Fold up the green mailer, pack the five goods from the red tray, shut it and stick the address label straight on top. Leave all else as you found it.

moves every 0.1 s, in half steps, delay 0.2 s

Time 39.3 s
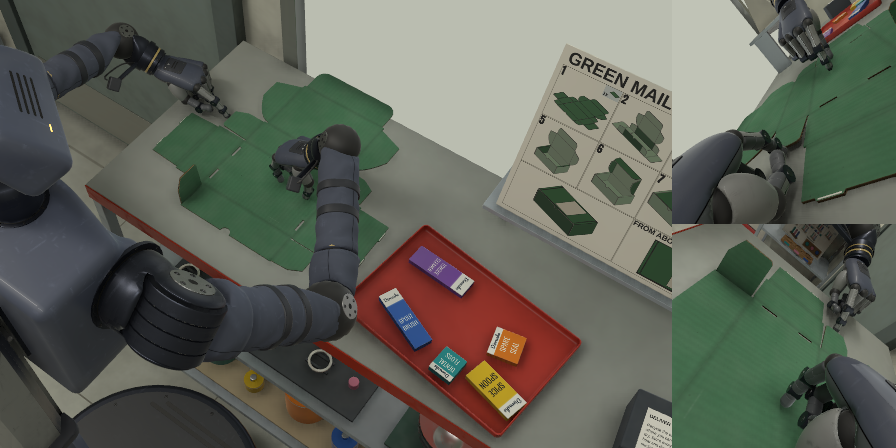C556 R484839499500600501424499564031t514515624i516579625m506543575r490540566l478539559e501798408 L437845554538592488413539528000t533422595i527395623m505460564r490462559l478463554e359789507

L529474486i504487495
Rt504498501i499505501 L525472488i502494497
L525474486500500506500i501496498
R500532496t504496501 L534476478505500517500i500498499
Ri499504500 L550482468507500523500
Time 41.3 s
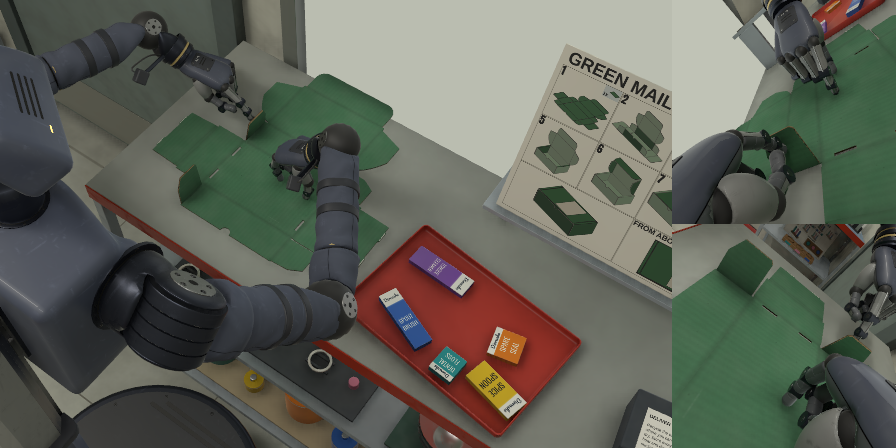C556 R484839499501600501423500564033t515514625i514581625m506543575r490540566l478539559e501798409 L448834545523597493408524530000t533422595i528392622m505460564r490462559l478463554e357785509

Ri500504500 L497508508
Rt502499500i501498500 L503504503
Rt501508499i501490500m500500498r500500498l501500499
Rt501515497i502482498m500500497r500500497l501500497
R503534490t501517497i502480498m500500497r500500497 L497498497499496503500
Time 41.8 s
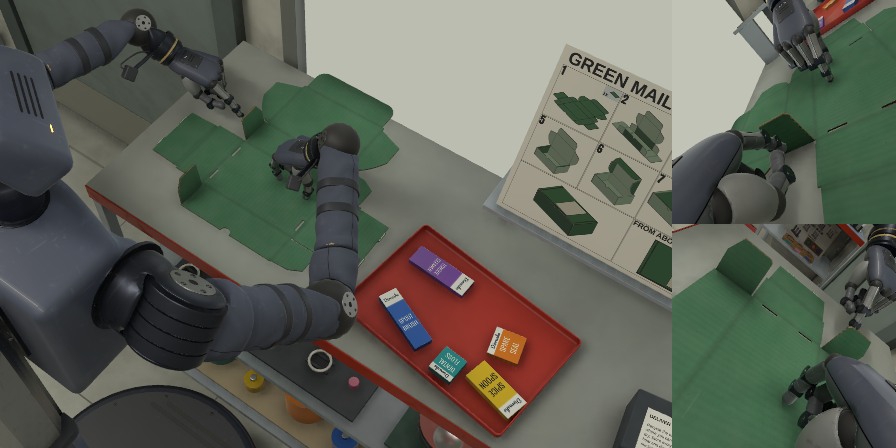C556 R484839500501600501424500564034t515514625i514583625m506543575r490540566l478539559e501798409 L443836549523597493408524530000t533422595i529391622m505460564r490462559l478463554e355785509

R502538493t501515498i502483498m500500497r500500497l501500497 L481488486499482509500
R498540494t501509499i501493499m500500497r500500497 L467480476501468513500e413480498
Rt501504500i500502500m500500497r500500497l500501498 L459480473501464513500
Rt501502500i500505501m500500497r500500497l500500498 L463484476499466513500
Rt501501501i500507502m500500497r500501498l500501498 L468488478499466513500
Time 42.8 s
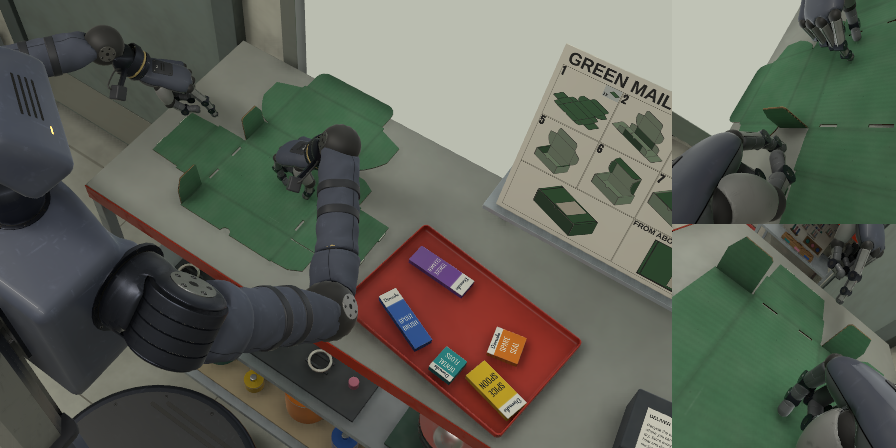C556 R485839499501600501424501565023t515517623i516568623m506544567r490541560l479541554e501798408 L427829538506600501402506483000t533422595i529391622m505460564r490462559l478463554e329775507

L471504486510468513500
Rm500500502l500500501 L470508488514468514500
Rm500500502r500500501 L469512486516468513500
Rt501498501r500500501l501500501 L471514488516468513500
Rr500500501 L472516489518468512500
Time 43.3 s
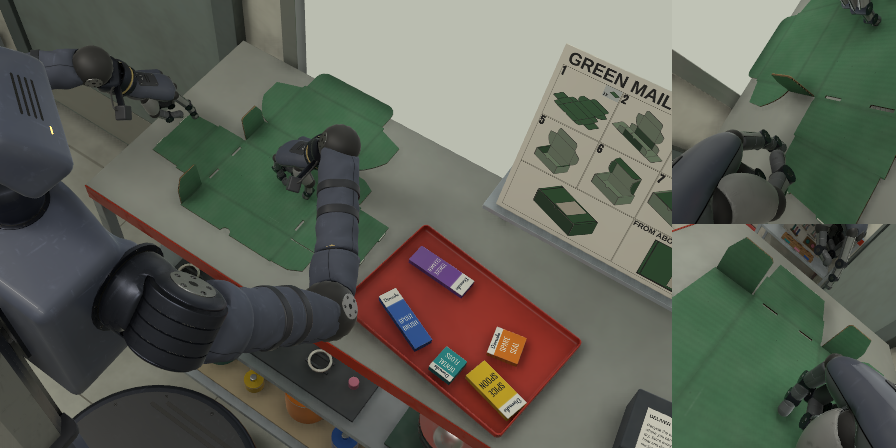C556 R485839499501600501424500565024t514517623i516568624m506543571r490540563l478540557e501798408 L418829533493599508411498454000t533422595i529391622m505460564r490462559l478463554e322773504

Rr500500501 L472516489518468512500
Ri499511502l500500501 L472520489516468513500
Rm500500501 L474522493517468515500
L474524495517470515500
L481526495516474513500
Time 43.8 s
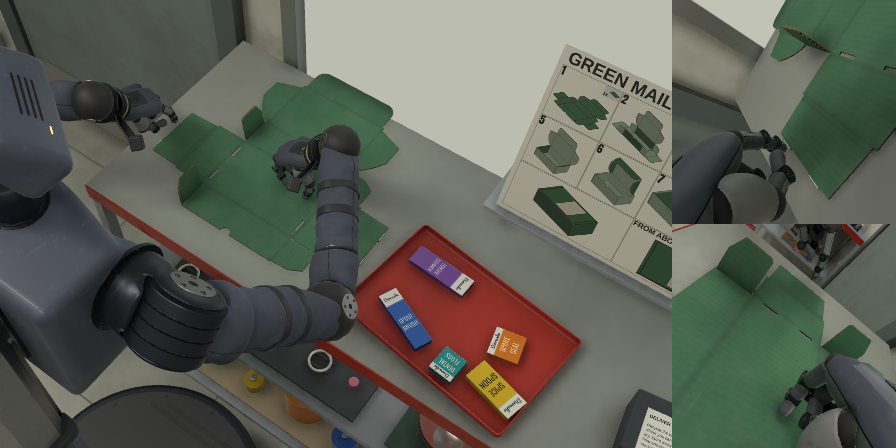C556 R485839499501600501424500565024t514517623i516568624m506543572r490540564l479540558e501798408 L409833529478596519429498429000t533422595i529391622m505460564r490462559l478463554e321778500

L492534497511486511500
L504534499506496509500
L509522501
hold
L505504502
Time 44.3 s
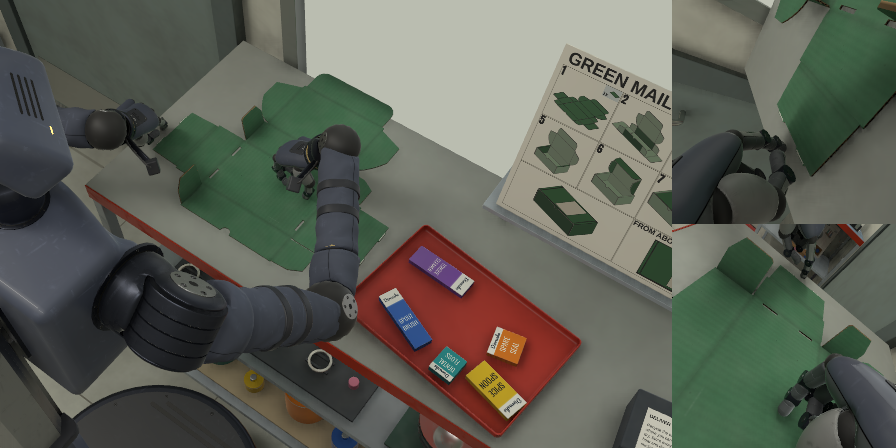C556 R484839499501600501424500565024t514517623i516568624m506543573r490540564l479540558e501798408 L405839527466591525441500419000t533422595i529391622m505460564r490462559l478463554e326786498

L503504503i501499499
hold
hold
L510504498
L517504493497500499500
L514506497491500488500i500501500
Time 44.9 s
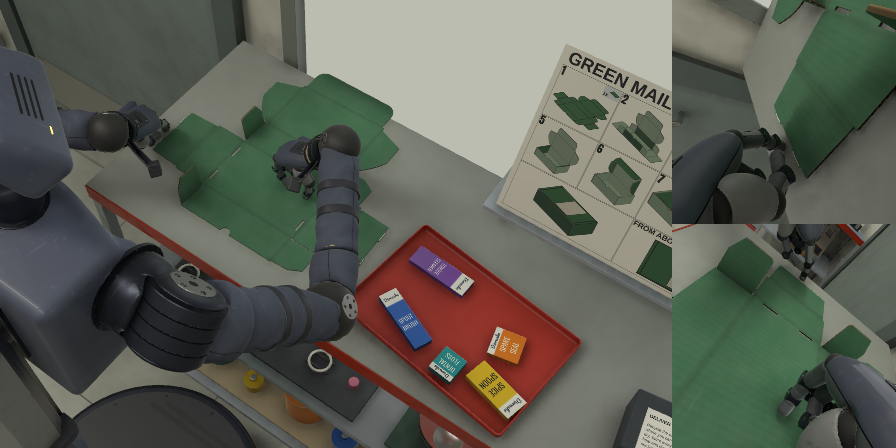C556 R485839499501600501424500565024t514517623i516568624m506543573r490540564l479540558e501798408 L406839527466591525441500419000t533422595i529390621m505460564r490462559l478463554e327787498

L505506502482500477500i500501501
L500508504476502473500
L500506506476502471500
L502506506476500471500i503501500
R500538494 L506506504476500471500e463462498
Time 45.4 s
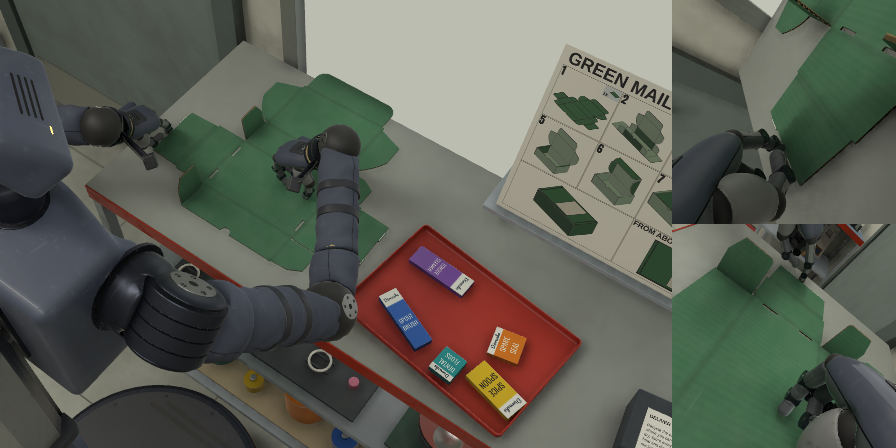C556 R484839499501600501424500565024t514517623i516568624m506543573r490540564l479540558e501798408 L408840525479597516441500419000t533422595i527390621m505460564r490462559l478463554e323785497

L505504502476502471500i504501500
L504502500479502474500
L506496500486502480500i505500500
L509490501491504488500
L510484498496504495500i506500500
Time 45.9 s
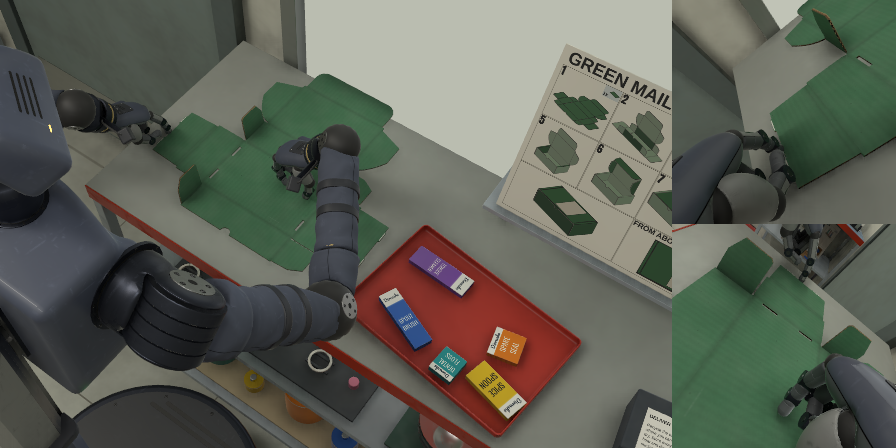C556 R484839499501600501424500565024t514516623i516568624m506543573r490540564l479540558e501798408 L408841525506600496442500419000t533422595i525390621m505460564r490462559l478463554e313775495

L513478495
L518476491i507499500
L522474489
L526474485i510500499
L531478481i511499499
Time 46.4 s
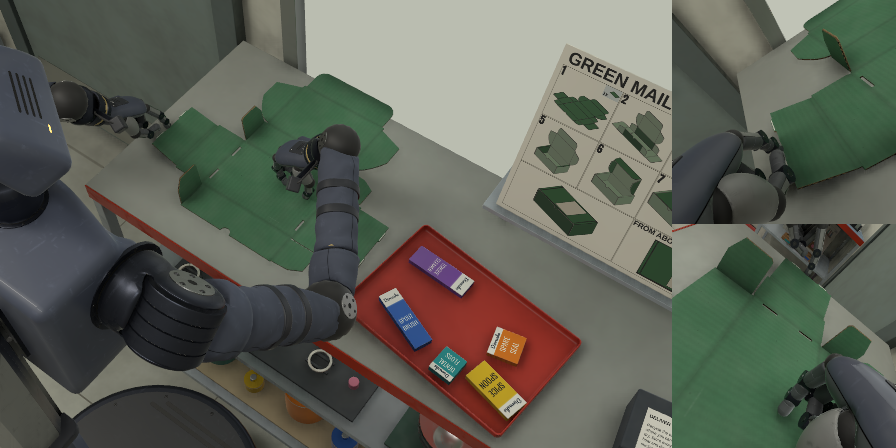C556 R484839499501600501424500565024t514516623i516568624m506543573r490540564l479540558e501798408 L409836525511599493443501418000t533422595i524390622m505460564r490462559l478463554e311772496

L533496480495506498500i512500499
L531518481492508497500i510500499
L534530482495518498500i511500499
L536530482496530500500i511503501
L533530485495536504500i511507503
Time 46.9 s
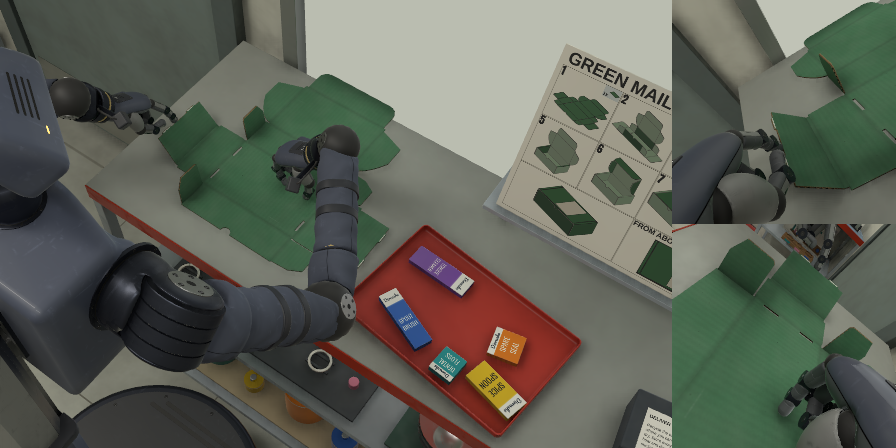C556 R484839499501600501424500565026t513514624i515568624m506543573r490540564l479540558e501798408 L413830522515599493443503418000t533422595i525387620m505460564r490462559l478463554e313774496

L525532492497534508500i511513505
L511530506497532510500i501516507
L494522517497530510500i496515508
L473502534501532502500i497508503
L451494550503534501500i497505502
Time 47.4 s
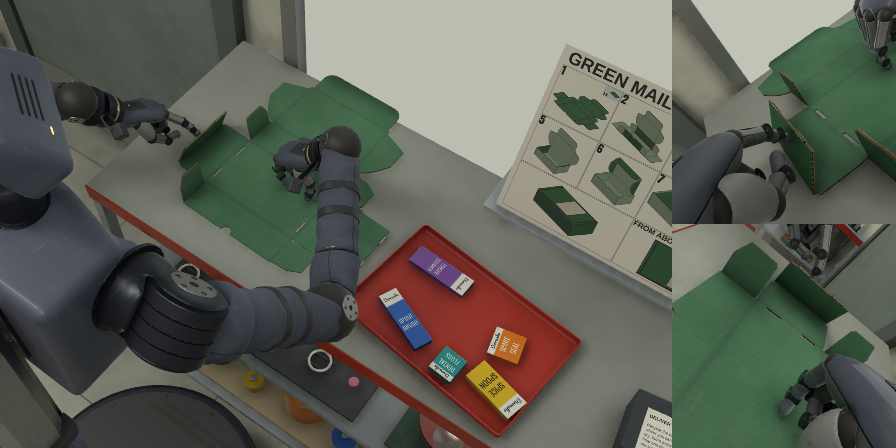C556 R485839499501600501424500565028t514513624i516570624m506543573r490540564l479540558e501798408 L420833519516598491424507435000t533422595i538389620m505460564r490462559l478463554e314774497

L441486562506532504500i497503501
L449480561509532505500i498499500
L479478540508532499500i495495499
L514478518504532494500i495495498
L528480506503532490500i496496499
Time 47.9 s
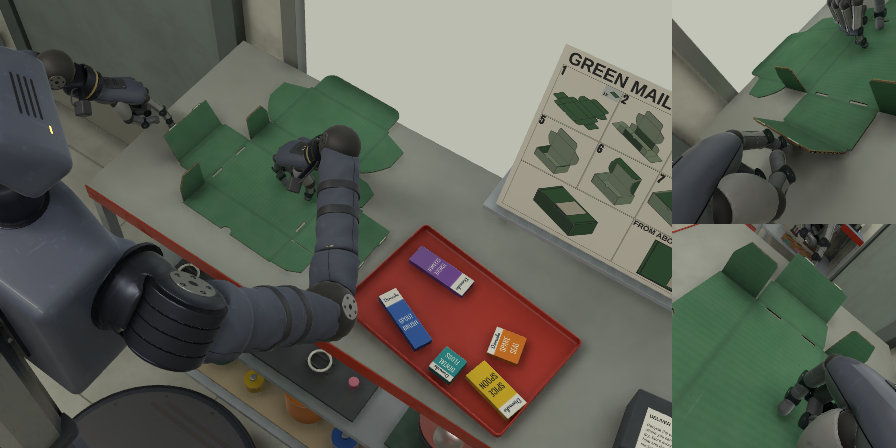C556 R485839499501600501424500565028t514513624i516569624m506543573r490540564l479540558e501798408 L407830530511599492409507460000t533422595i534396623m505460564r490462559l478463554e309760499

L529480503502532488500
L527482504502532488500
L528482506503532490500
L529482508503532490500
L529480508502532488500
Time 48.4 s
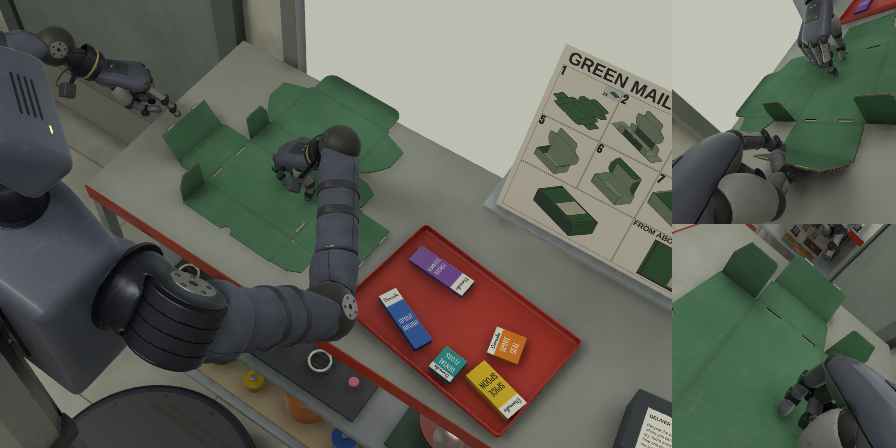C556 R485839499501600501424500565028t514513624i516569624m506543573r490540564l479540558e501798408 L412824532518598492402517488000t533422595i529390622m505460564r490462559l478463554e312762501

L529478508504532488500
L528480506504530488500
L528480506502530488500
L530480505503532490500e540514519
L531480507503532490500
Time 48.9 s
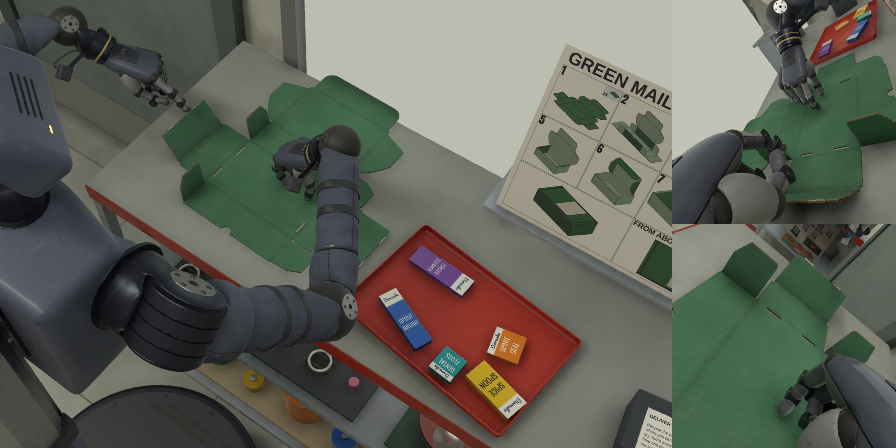C556 R485839499501600501424500565028t514513624i516569624m506543573r490540564l479540558e501798408 L419817533526596490405527518000t533422595i529390622m505460564r490462559l478463554e319768504

L528482506503528490500
L519490505500518494500
hold
hold
hold
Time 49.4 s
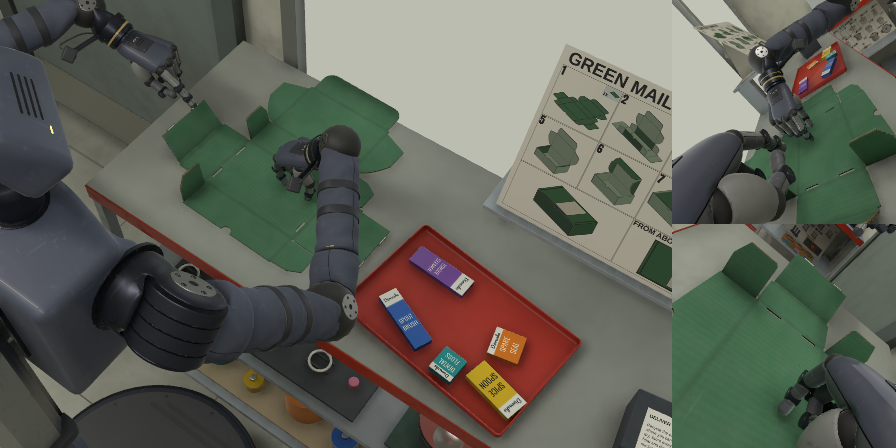C556 R485839499501600501424500565028t514513624i516569624m506543573r490540564l479540558e501798408 L425811533531594485416534542000t533422595i529390622m505460564r490462559l478463554e329772508

hold
hold
L503506507
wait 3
Lt500502502
Lt499515516i496501501m501499501
Lt493547531i491502502m501498505r500500502l500500501
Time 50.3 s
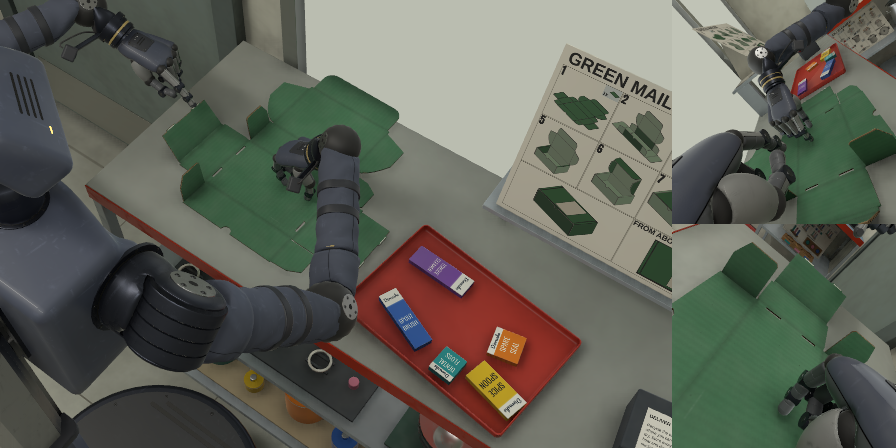C556 R484839499501600501424500565028t514513624i516569624m506543573r490540564l479540558e501798408 L425811533531594485416534542000t533422595i529390622m505460564r490462559l478463554e329772508

Lt489573528i492503502m501499506r500498505l501499503
Lt487567514i492504501m500498507r500499505
Lt488546499i494503500m500498505l501498504
Lt492524495i496501500m500498504r500500502l500499503
Lr500499501l500500501
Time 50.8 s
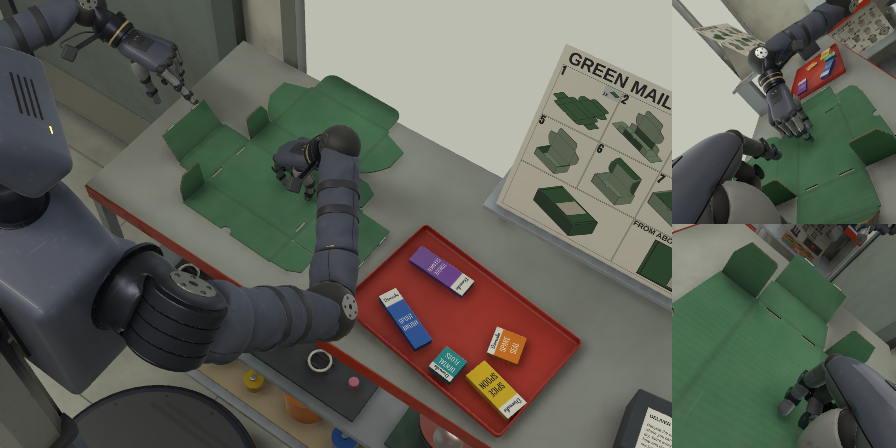C556 R484839499501600501424500565028t514513624i516569624m506543573r490540564l479540558e501798408 L425811534531594485416534542054t521495627i518394624m506458572r490461564l479462557e329772508

Lr500499501l500500501
Lr500499501
L502506506t500492501i500503501
L505530513500502500500t500484502i500511502
L506558521500504500500t500485501i500511502
L507576519498504501500t500488500i500514501
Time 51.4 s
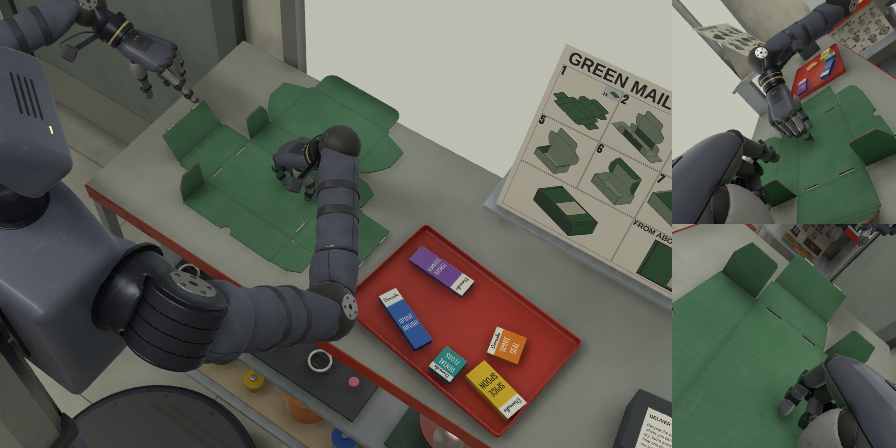C556 R484839499501600501424500565028t514513624i516569624m506543573r490540564l479540558e501798408 L425812534531594485416534542070t515510623i515395624m506457574r490460566l478461560e329772508

L509578512497504499500t500490500i500511500
L520572496t500487500i500510500
L532562483499502496500t500488500i500510500
L526540485499500496500t500496500i500510500
L514516497t500498500i500509500
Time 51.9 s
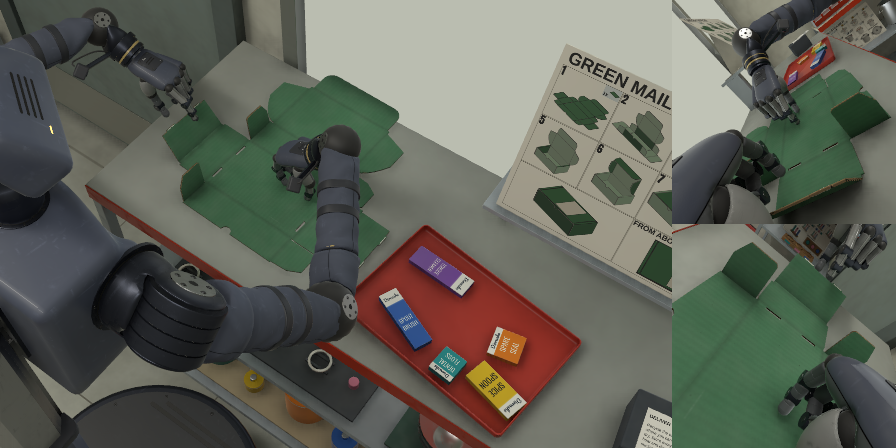C556 R484839499501600501424500565028t514513624i516569624m506543573r490540564l479540558e501798408 L427829535531593483418536544038t515489625i515414626m506457574r490460566l478461560e337780507

L504504505t500498500
Li500506500
Lt500496500i500506500
Lt500495500i500507500
Lt500495500i500507500
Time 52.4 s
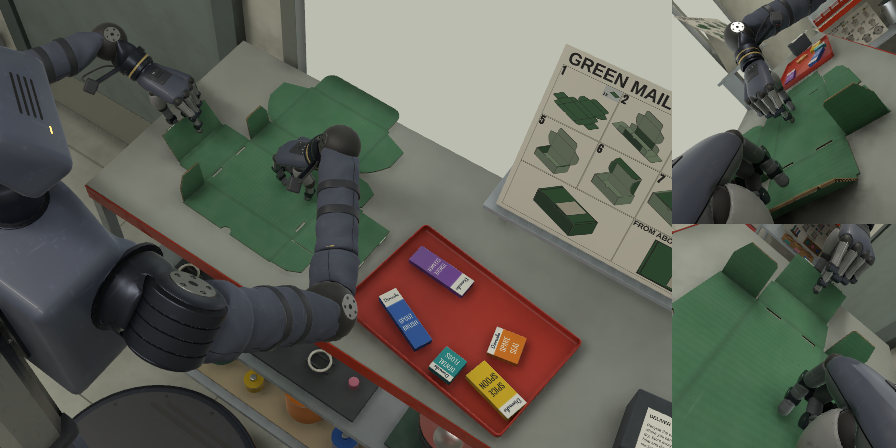C556 R484839499501600501424500565028t514513624i516569624m506543573r490540564l479540558e501798408 L431833533533593483418537544025t515481625i515426626m506457574r490460566l478461560e339783506

Lt500495500i500507500
Lt500495500i500507500
Lt500495500i500507500
Lt500494500i501507500
Lt500494500i501507500
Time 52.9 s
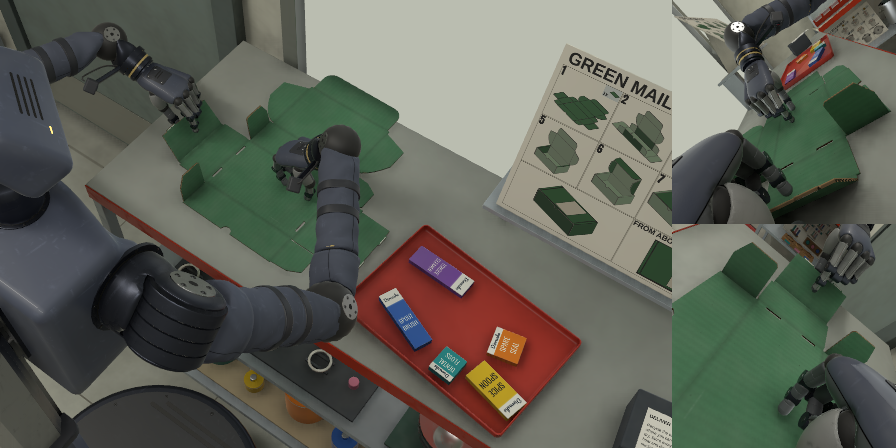C556 R484839499501600501424500565028t514513624i516569624m506543573r490540564l479540558e501798408 L431833533533593483418537544013t515475625i516437626m506457574r490460566l478461560e339783506

Lt500494499i501507499
Lt500494500i501506499
Lt500495500i500504499
Lt500496500
Lt500497499i500503499
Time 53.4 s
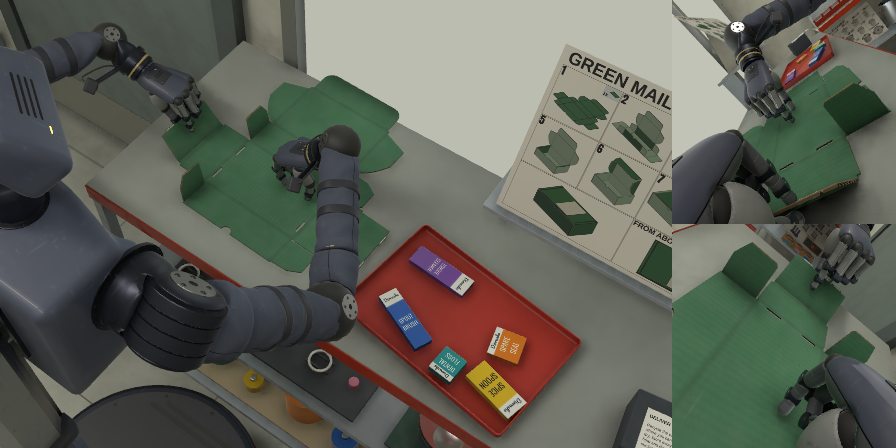C556 R484839499501600501424500565028t514513624i516569624m506543573r490540564l479540558e501798408 L431833533533593483418537544000t515466624i517447626m506457574r490460566l478461560e339783506

Lt501491497i502510497m500500498r500499499l501500498
Lt501485494i503516493m500500497r500500497
Lt501484494i503517492m500500497l501499497
Lt501483494i503518492m500500497r500500497
L501502504m500500497r500500497l501500497
